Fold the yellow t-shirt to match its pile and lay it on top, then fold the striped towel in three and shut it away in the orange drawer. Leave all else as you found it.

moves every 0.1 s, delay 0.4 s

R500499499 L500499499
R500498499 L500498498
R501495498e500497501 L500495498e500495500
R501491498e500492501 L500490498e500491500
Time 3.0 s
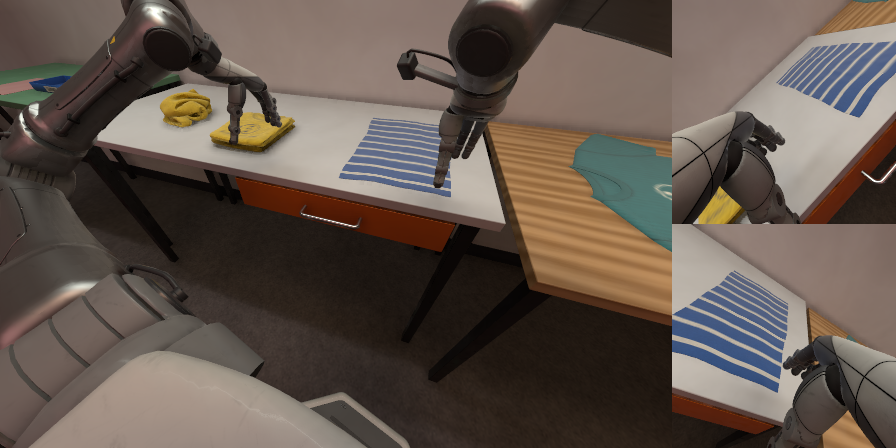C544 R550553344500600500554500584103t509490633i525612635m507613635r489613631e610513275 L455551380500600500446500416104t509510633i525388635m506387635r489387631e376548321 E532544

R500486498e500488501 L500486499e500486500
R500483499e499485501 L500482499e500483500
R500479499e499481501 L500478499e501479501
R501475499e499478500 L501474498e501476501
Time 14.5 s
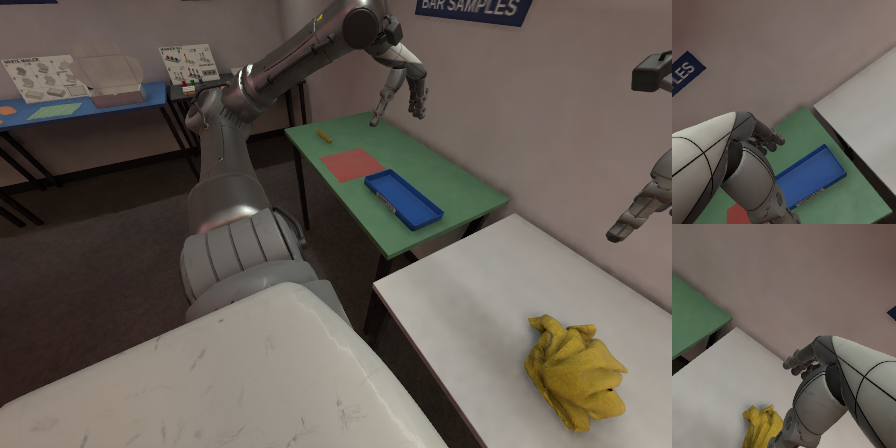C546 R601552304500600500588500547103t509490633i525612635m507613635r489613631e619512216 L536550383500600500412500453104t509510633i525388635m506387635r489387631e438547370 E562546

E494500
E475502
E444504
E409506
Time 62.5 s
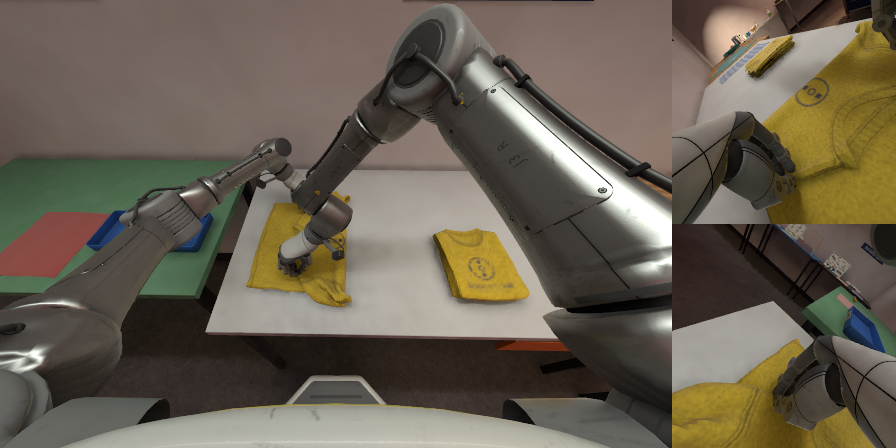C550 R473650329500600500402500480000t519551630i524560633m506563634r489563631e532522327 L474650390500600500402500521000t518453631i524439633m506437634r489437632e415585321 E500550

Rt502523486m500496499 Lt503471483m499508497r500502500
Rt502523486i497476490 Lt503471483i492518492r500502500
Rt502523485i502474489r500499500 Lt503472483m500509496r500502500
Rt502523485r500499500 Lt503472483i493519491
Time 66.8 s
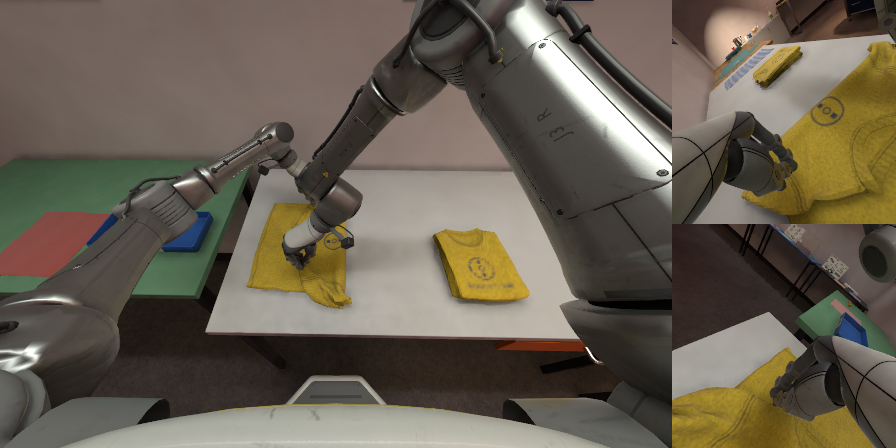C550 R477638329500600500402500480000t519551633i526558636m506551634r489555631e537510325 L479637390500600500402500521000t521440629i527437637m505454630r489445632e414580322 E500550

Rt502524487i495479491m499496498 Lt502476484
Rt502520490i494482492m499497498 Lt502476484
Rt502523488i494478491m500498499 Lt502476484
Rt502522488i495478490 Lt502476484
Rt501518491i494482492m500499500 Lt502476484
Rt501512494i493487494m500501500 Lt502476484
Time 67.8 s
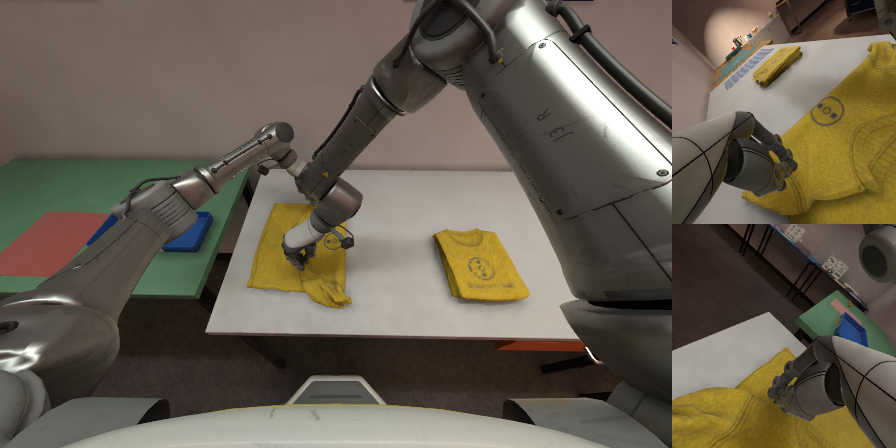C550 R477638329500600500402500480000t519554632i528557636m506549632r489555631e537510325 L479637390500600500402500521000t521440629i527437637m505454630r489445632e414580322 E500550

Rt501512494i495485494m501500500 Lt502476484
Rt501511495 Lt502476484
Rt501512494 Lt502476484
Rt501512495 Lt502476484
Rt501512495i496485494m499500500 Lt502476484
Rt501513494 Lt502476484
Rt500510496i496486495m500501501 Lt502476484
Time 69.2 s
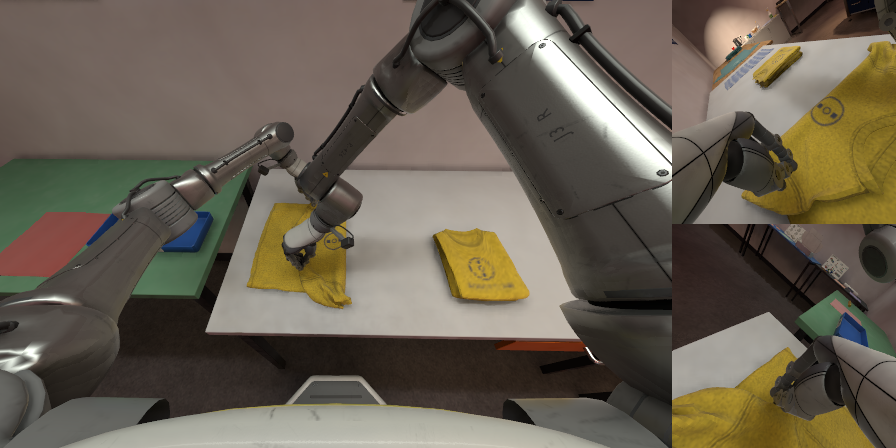C550 R477638329500600500402500480000t519553632i526559637m506550633r489555631e537510325 L479637390500600500402500521000t521440629i527437637m505454630r489445632e414580322 E500550

Rt502519491 Lt502476484
Rt501514493i496483493m500499500 Lt502476484
Rt501513494i497483493m500500501 Lt502476484
Rt500511495i497484494m500501500 Lt502476484
Rt501511495i497484494 Lt502476484
Rt500511495m500501500 Lt502476484
Rt501516492i496482492m500499499 Lt502476484
Rt501517491i495481492 Lt502476484
Rt501518491m500498499 Lt502476484
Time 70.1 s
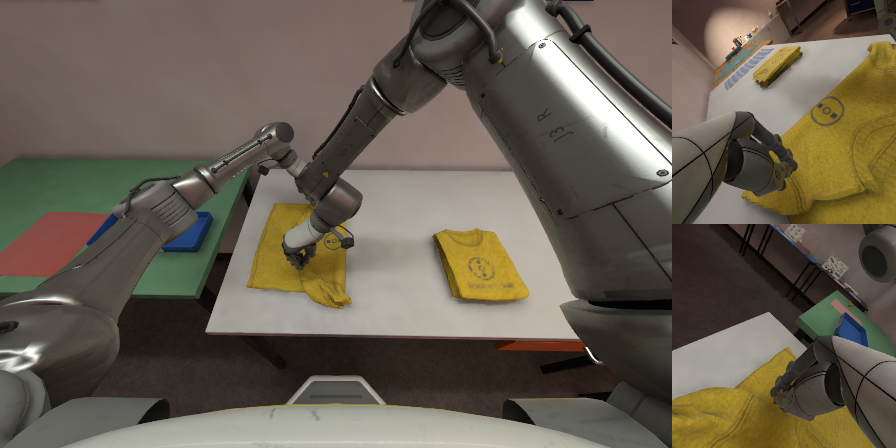C550 R477638329500600500402500480000t519554632i526560637m506549633r489555631e537510325 L479637390500600500402500521000t521440629i527437637m505454630r489445632e414580322 E500550

Rt502523488i494478491m500497499 Lt502476484
Rt502524487i495476490m500496499 Lt502476484
Rt501518490i496479491m500498499 Lt502476484
Rt500507497i498486495m500502501 Lt502476484
Rt500506498 Lt502476484
Rt501518492i499479492m499500500 Lt502476484
Rt501514493i496483493 Lt502476484
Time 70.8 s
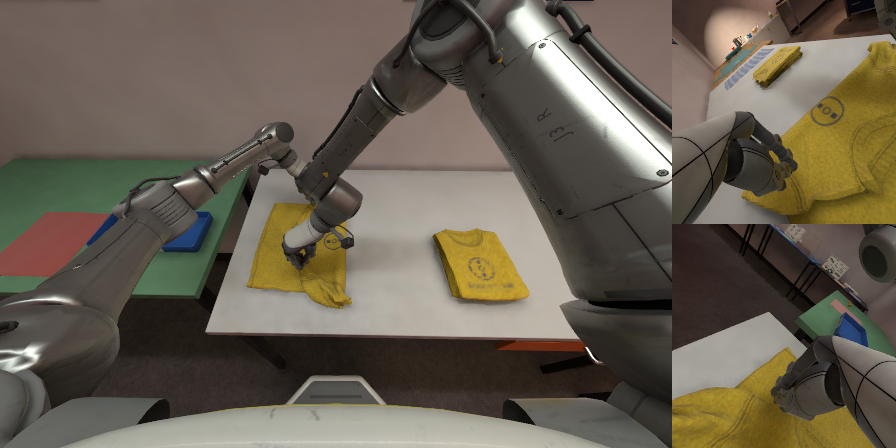C550 R477638329500600500402500480000t519554632i526560637m507548632r489555631e537510325 L479637390500600500402500521000t521440629i527437637m505454630r489445632e414580322 E500550

Rt500509496i495486495m500501501 Lt502476484
Rt500510495 Lt502476484
Rt501515493i495483493m501500500 Lt502476484
Rt500510496i496485494m500501500 Lt502476484
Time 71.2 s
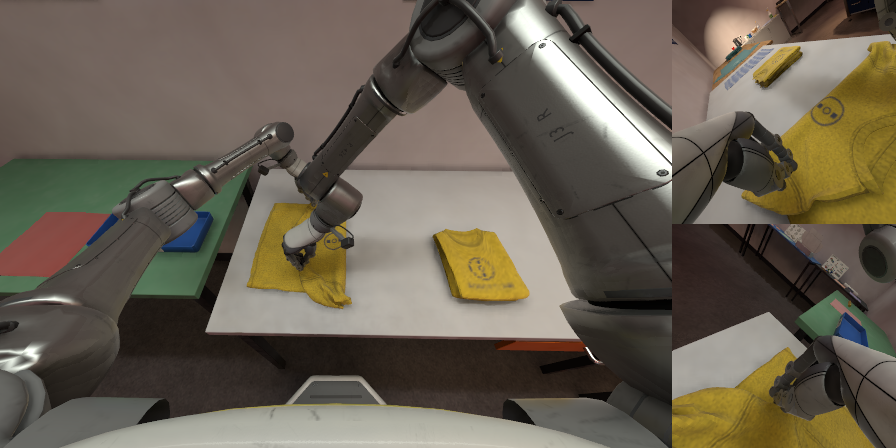C550 R477638329500600500402500480000t519554632i528559637m506549632r489555631e537510325 L479637390500600500402500521000t521440629i527437637m505454630r489445632e414580322 E500550

Rt500509496 Lt502476484
Rt500510495i496485494 Lt502476484
Rt501513494i496483493m500499500 Lt502476484
Rt501518491i495481492m500498499 Lt502476484
Rt502521489i494479491 Lt502476484
Rt501517492i494482493 Lt502476484
Rt501517491i494482492 Lt502476484
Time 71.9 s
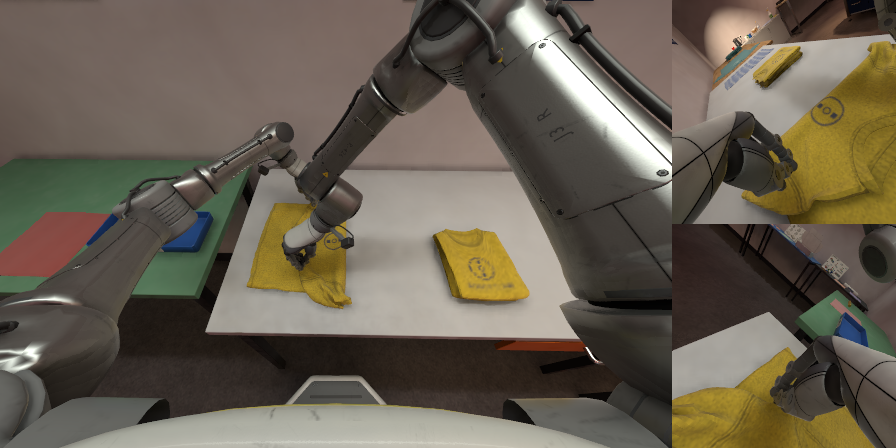C550 R477638329500600500402500480000t519554632i527559637m506549632r489555631e537510325 L479637390500600500402500521000t521440629i527437637m505454630r489445632e414580322 E500550

Rt501515493i494483493m500499500 Lt502476484
Rt501513494m500501500 Lt502476484
Rt501516492i496480492m500499500 Lt502476484
Rt501513494i496482493m500501500 Lt502476484
Rt501517492i496480492m500499500 Lt502476484
Rt501515493i497481492 Lt502476484
Rt501514493i495482493m500499500 Lt502476484
Rt500508496i495486494m500501500 Lt502476484
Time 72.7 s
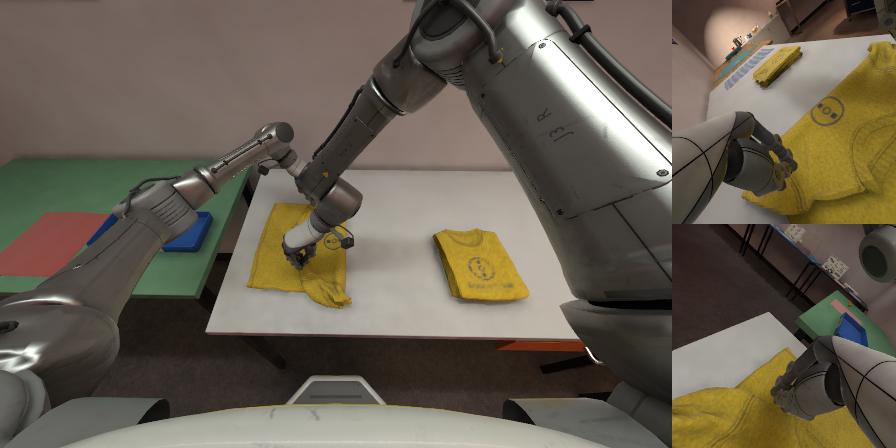C550 R477638329500600500402500480000t519554632i525561637m506549632r489555631e537510325 L479637390500600500402500521000t521440629i527437637m505454630r489445632e414580322 E500550

Rt500509496 Lt502476484
Rt501513494i495483493m500501500 Lt502476484
Rt502523488i493478491m500497499 Lt502476484
Rt502523487i493478490m500497498 Lt502476484
Rt501516492i493482492m500499499 Lt502476484
Rt500508496i493488495m500501500 Lt502476484
Rt501514493i493483493m500499500 Lt502476484
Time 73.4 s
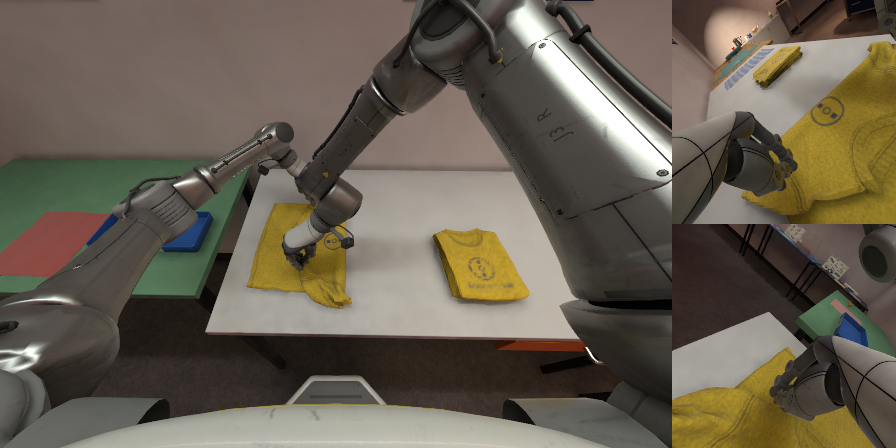C550 R477638329500600500402500480000t519555632i528559637m506549632r489555631e537510325 L479637390500600500402500521000t521440629i527437637m505454630r489445632e414580322 E500550

Rt502519490i494479491m500498499 Lt502476484
Rt502520490i494479491 Lt502476484
Rt501515493i494482493m500499500 Lt502476484
Rt501513494m500500501 Lt502476484
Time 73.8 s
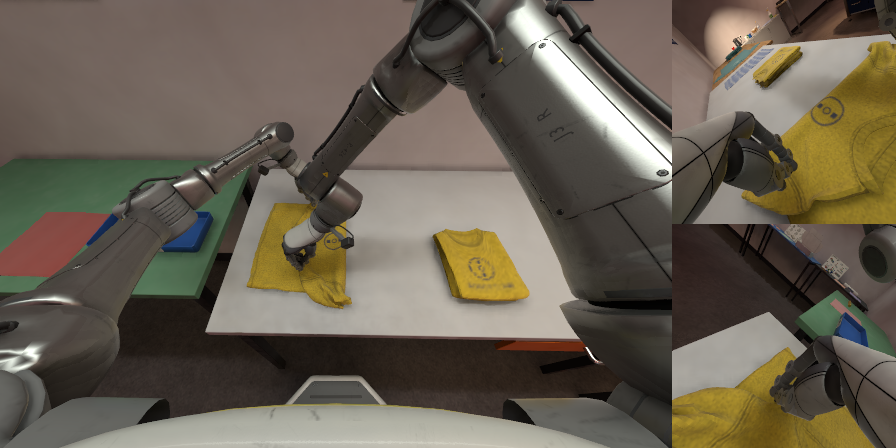C550 R477638329500600500402500480000t520555631i528559637m506549632r489555631e537510325 L479637390500600500402500521000t521440629i527437637m505454630r489445632e414580322 E500550

Rt500510496i495484494m500501501 Lt502476484
Rt500504498i496486495m500502501 Lt502476484
Rt499502499i497488496m500503501 Lt502476484
Rt499502499 Lt502476484
Rt500508496i496485494m500501500 Lt502476484
Rt501511495i496484494 Lt502476484
Rt501514494i495483493m500499500 Lt502476484
Rt502520490i494479491m500498499 Lt502476484
Rt501515492i495482492m500499499 Lt502476484
Rt500508496i495486494m500501500 Lt502476484
Rt500509496i493487495 Lt502476484
Rt502521488i492480491m500497499 Lt502476484
Rt502523487i493477490 Lt502476484
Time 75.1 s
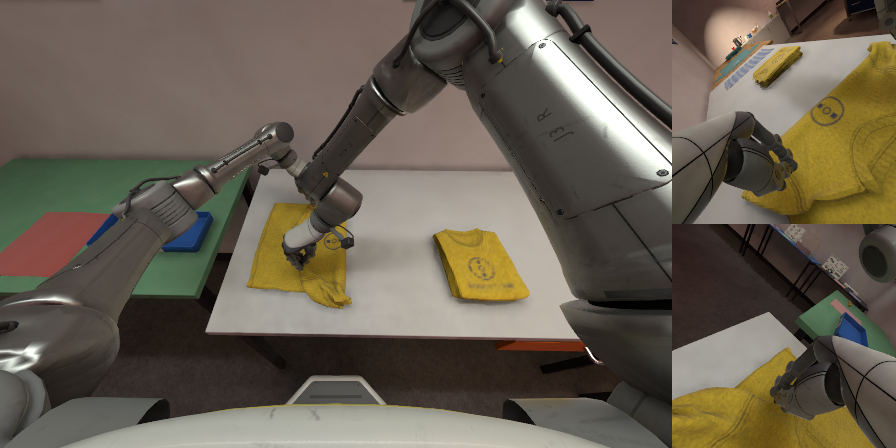C550 R477638329500600500402500480000t519555632i528559637m506549632r489555631e537510325 L479637390500600500402500521000t521440629i527437637m505454630r489445632e414580322 E500550

Rt501516491i493481492m500498499 Lt502476484
Rt501514493i493482493m500499500 Lt502476484
Rt501514493 Lt502476484
Rt501516492i495480492 Lt502476484
Rt500510495i497482493m500501500 Lt502476484
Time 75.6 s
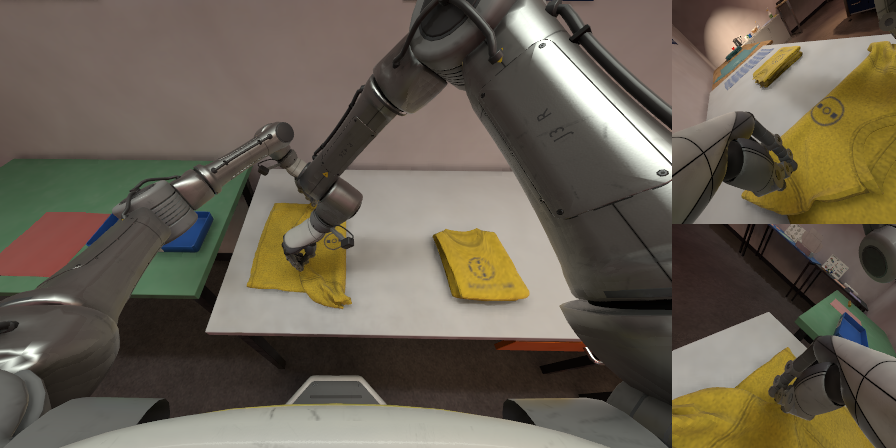C550 R477638329500600500402500480000t520556631i527560637m506548632r489555631e537510325 L479637390500600500402500521000t521440629i527437637m505454630r489445632e414580322 E500550

Rt500508497i497483494m500502501 Lt502476484
Rt500510496i495484494 Lt502476484
Rt501514494i495482493m500500499 Lt502476484
Rt500505498i496487495m500502501 Lt502476484
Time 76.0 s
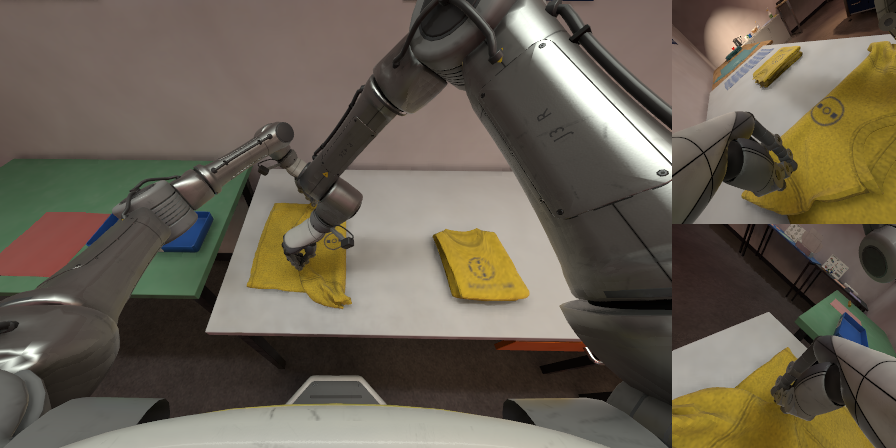C550 R477638329500600500402500480000t520555631i527560637m506548632r489555631e537510325 L479637390500600500402500521000t521440629i527437637m505454630r489445632e414580322 E500550

Rt500505498 Lt502476484
Rt500508496i496485494m500501501 Lt502476484
Rt500509495i496484494 Lt502476484
Rt500510495 Lt502476484
Rt501515493i494482493m500499500 Lt502476484
Rt502520489i493479490m500497498 Lt502476484
Rt501517492i494480492m500498499 Lt502476484
Rt500512494i495482493m500501500 Lt502476484
Rt501514493i494482493m500501500 Lt502476484
Rt500510495i495484493 Lt502476484
Rt501514493i495481492m500499500 Lt502476484
Rt501516492i494481492 Lt502476484i493526488
R501499498t500511494i494484493m500501500r500501500 L500499498500500499500t501482489i493525489m500498501r500499500
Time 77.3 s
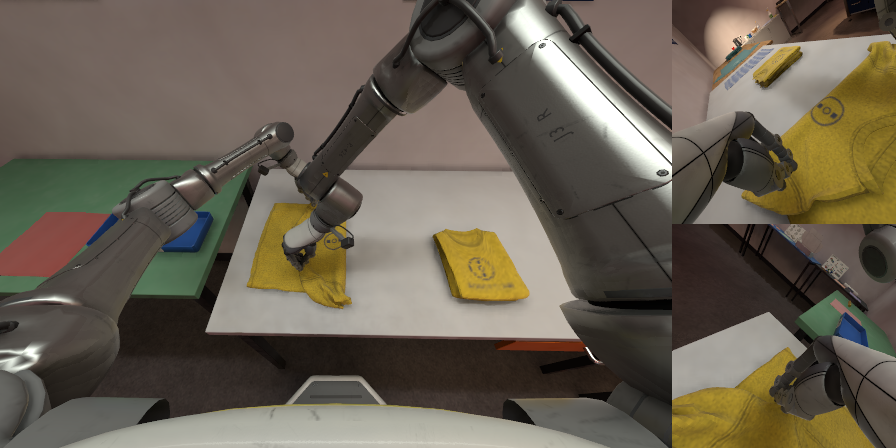C550 R477638329500600500402500480000t520556631i527560637m506548632r489555631e537510325 L479637390500600500402500521000t521440629i527437637m505454630r489445632e414580322 E500550

R500499497500500499500t499502499i494490496m500504501 L499499498500500498500t499497498i495516494m500494503r500498500
R499499496501499497500t498488503i495499499m501509503r500504500 L497499498499500496500t497516505i496504498m500487505r500494500
R498500495501499496500t498488503i498499499m501507503r500502500 L495499498499500494500t497518506i497501500m500490505r500497500
R498501494501499495500t498487503i499500499m501509503r500504500 L494500498498500492500t497516505i498500499m501490503r500496500
R498502493502498495500t498490503i499499499m500505502r500501500 L494501498498500490500t498510503i499501499m501496501r500499500
R498502493502498495500t498490502i498501499m500508502r500504500 L494502498498500490500t499506500i499497499m501495500r500496500
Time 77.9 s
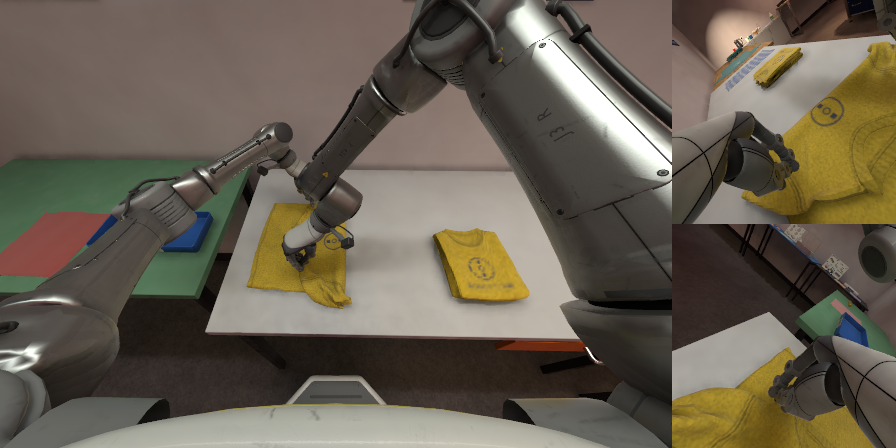C550 R477638329500600500402500480000t520555631i528559637m506549632r489556631e536510325 L478638390502600500402502521000t520441629i529439636m505452631r489444632e413581322 E500550

R499502493502498494500t499497501i499501500m500502501r500501500 L494502498498500490500t500502500i499499500m501500500r500499500
R499503494501498494500t499496500i499504500m500505500r500504500 L495502498498500490500t499504500i500496500m500497500r500496500
R499504495501498494500t499494500i500506500m500507500r500506500 L496503498498500490500t499506500i500494500m500494500r500494500
R499503497501499496500t499491500i500509500m500510500r500509500 L498502498498500493500t499509500i500491500m500490500r500491500
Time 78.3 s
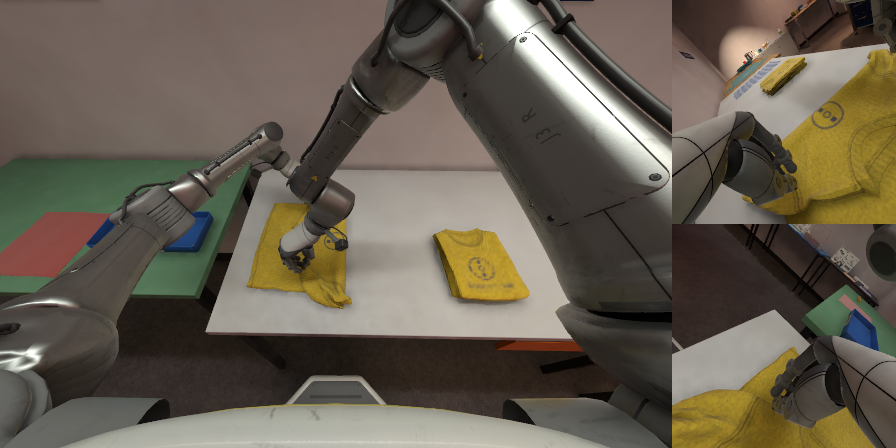C550 R477638327507600502403507478000t518544634i526559636m507557635r489559631e528508321 L476638390513599497403513521002t517458634i525440635m506440635r489440632e412583320 E500550

Rt498489500i500511500m500511500r500511500e497502499 Lt498510500i500490501m500489501r500489500
Rt499495500i500505500m500504500r500504500 Lt499503500i500496500m500497500r500497500
R502501498501500499500t500499500i500500501m500499500r500499500e499503501 L501500499500500498500t500501500m500499500r500499500
R500503497502499496500t500499500i500501500m500501500r500501500e489503496 L498502499499500494500t500502500i500498500m500498500r500498500
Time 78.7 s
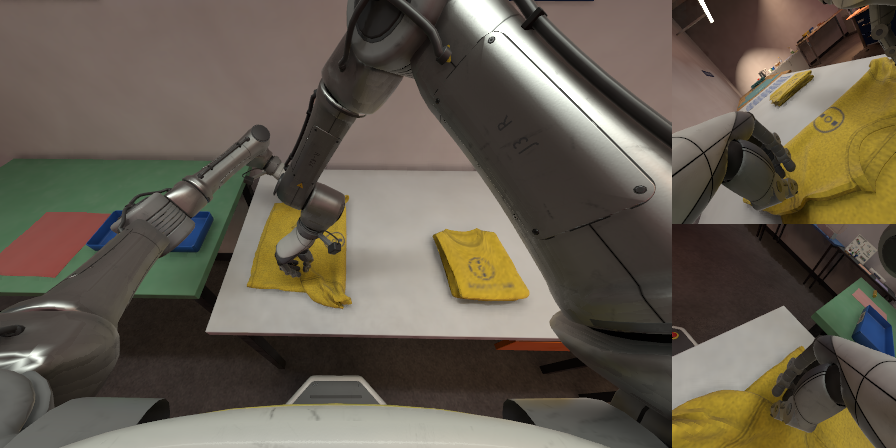C550 R476640325514599503404514475005t517540634i525562635m507561635r489562631e518506317 L474639390526596495406526520008t516462634i525437635m507438635r489437632e412586319 E500550

R499503497t499495500i500505500m500506500r500506500 L497503498499500493500t499507500i500494500m500493500r500493500
R499501498t499491500i500509500m500510500r500510500 Lt499509500i500491500m500491500r500491500
Rt500498500i500503500m500502500r500502500e502503502 Lt500501500i500500501m500501500r500501500
R502501499500499499500t500500499m500499500r500499500e499504501 L502500499499500499500t500501500i500499500m500501500r500500499
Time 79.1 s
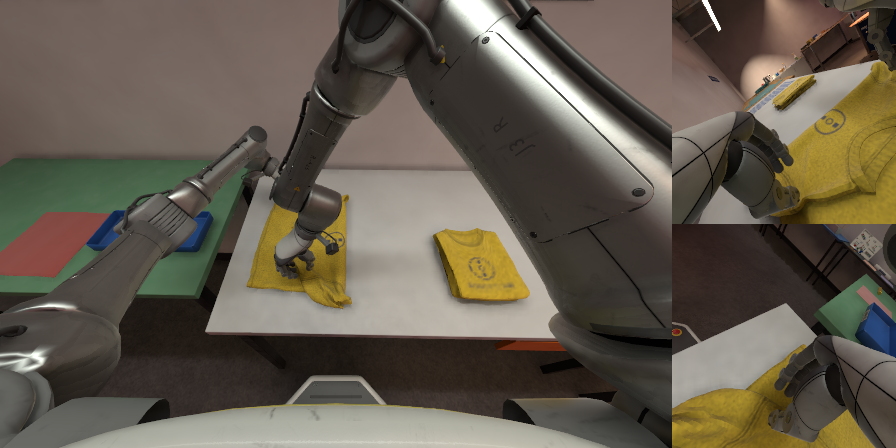C550 R476640325517598504405518475024t515530634i525571636m507571635r489571631e517506316 L474640389531595493407532520025t515470634i525428635m507428635r489428632e412587319 E500550

R501504498501499497500t500498500i500502500m500501500r500502500e493505498 L501503499499500496500t500502500i500498500m500498500r500498500
R500507498t499493500i500506500m500507500r500507500e490508498 L500506498499500496500t499507500i500493500m500492500r500492500
R500509498t499492500i500508500m500509500r500509500e494510501 L499508497i500494500
R501510499t499494500 L501509498
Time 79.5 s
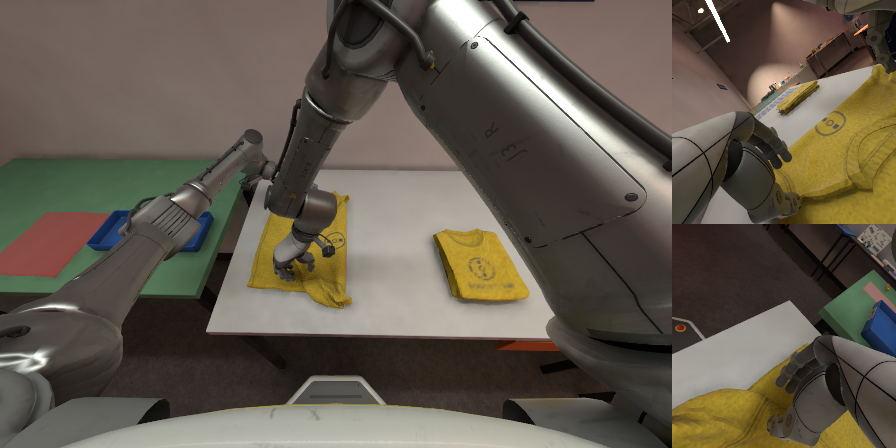C550 R476642324520598506406521474036t514524634i525577636m507578635r489578631e515507315 L474641389537592492410538520039t514477634i525422635m507421635r489421632e414588319 E500550

R502511499 L502510498
R502508500500500500500 L502508498
R501505500 L501505498
R501503499
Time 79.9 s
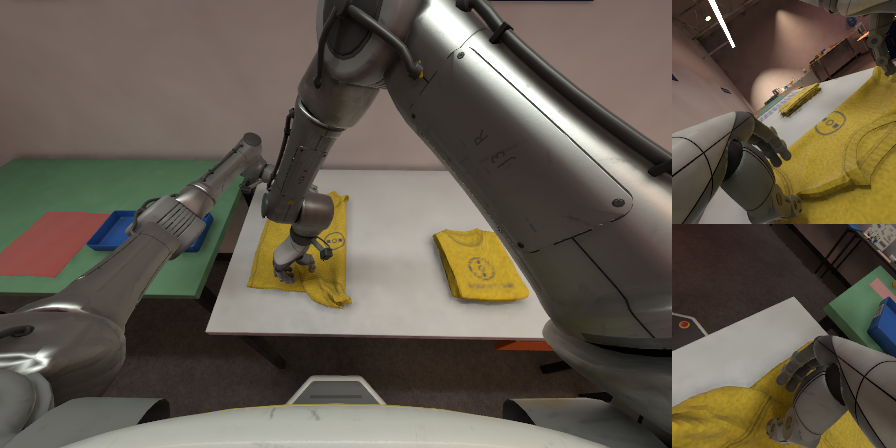C550 R476644324523597507407524474043t514521634i525580636m507580635r489581632e512509315 L474643389541591491411542519045t514480634i525418636m507418635r489418631e416588320 E500550

R501501498 L502499498
hold
hold
R502499500i500501500 L502499497
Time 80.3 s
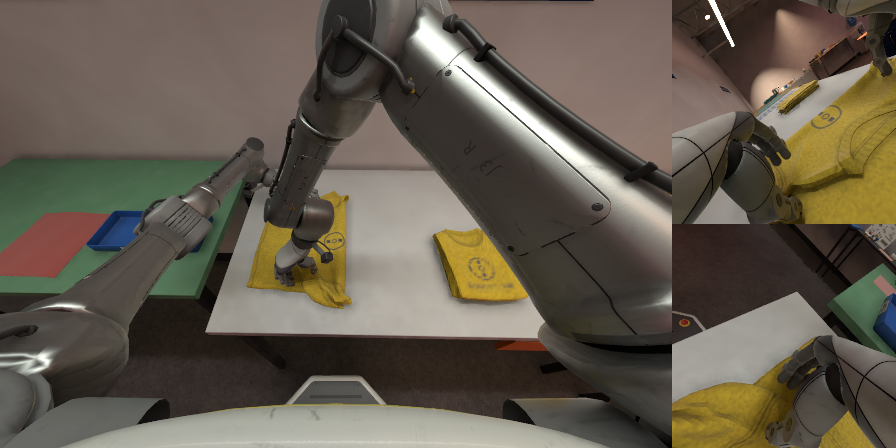C550 R476648324523597506407524474051t513517634i525584636m507585635r489585631e512512316 L474647389541591491411542519050t513482634i525416635m507416636r489416631e419589320 E500550

R503499500 L503499497
R505499500e499502500 L505499497
R506500501 L507498496
R508500501 L508498496
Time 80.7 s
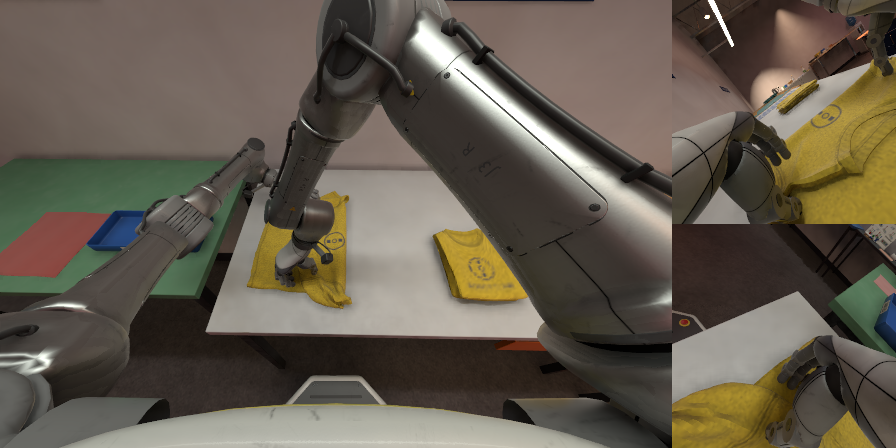C550 R476649324523597507407524474051t513517634i525584636m507585635r489585631e512513316 L474648390541591491411542519049t513482634i525416635m507416636r489416631e420589320 E500550

R509499501 L508499496
R509499501 L509499496t500500499
R509500501e500502501 L508499496
R509500501e500502501 L508499496
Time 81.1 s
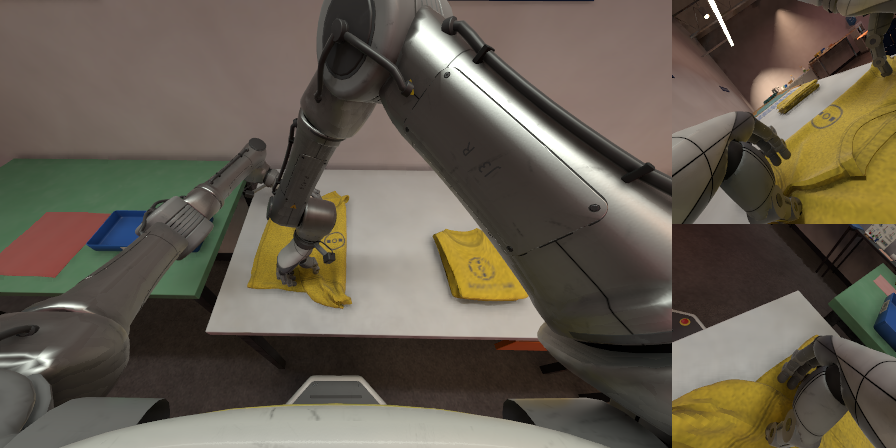C550 R477649325523597507407524474052t513517634i525585636m507585635r489585631e512513316 L475648389541591491411542519049t513482634i525416635m507416636r489416631e419589320 E500550

R508499502e503502502 L508498496
R509499501i500499499e505502503 L509498496
R509499501e505501503 L508499496
R508499501e506502504 L508499497501500499500t500500501
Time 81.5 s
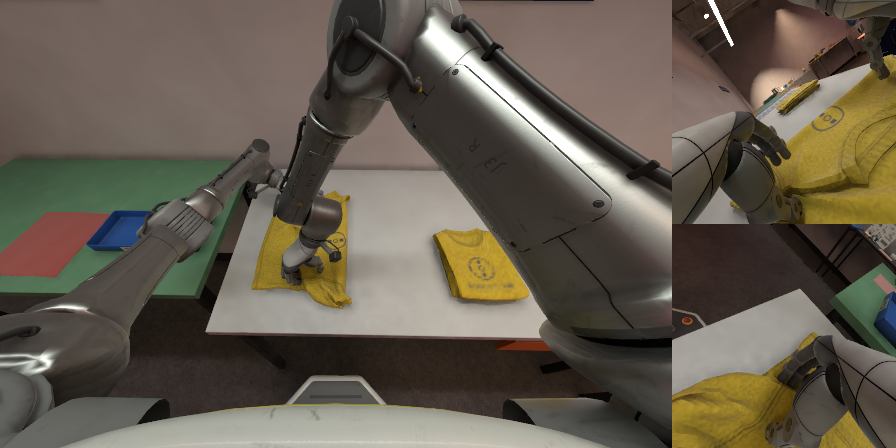C550 R481649325523597506407524474052t513517634i525585636m507585635r489585631e514512317 L479648388541591491411542519050t513482634i525416635m507416636r489416631e419590319 E500550

R507500501i500500501 L507499497
R505500501 L506498497
R504499500
L502499498
